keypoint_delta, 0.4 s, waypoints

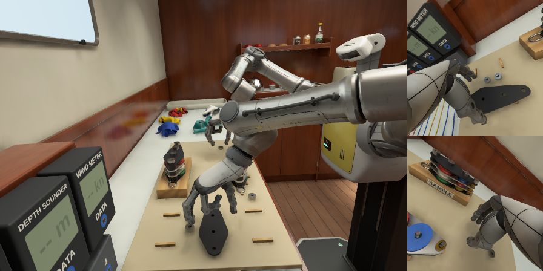R 47 348 939, -1 100 0, -100 -1 10, 41, tips 14 22 134, 25 79 136, 7 79 135, -11 43 71. L -2 370 493, -2 100 -1, 95 2 30, 95, tips 10 4 134, 25 -107 135, 7 -106 135, -11 -43 71. Base. Camera 1269, -2 32 95, 100 6 0

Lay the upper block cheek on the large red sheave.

R510523631497499505506499494t500500500i500500500m500499500r500500500 L500500501505499501496499498t500500500m500500500r500500499 B500500500
